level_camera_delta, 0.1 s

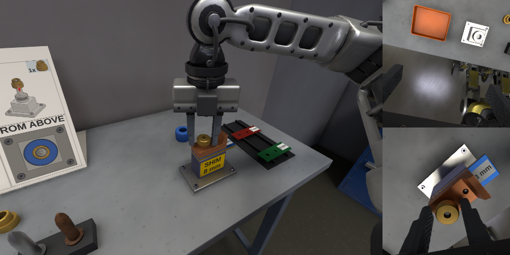R 25 210 282, 0 100 0, 100 0 1, 36. L -452 -30 -44, 0 100 0, 87 0 49, 110. Base. Head -29 33. Camera 318, 0 54 84, 100 0 0

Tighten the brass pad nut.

R500501500500442500500 L500500500 B500500500 E500500
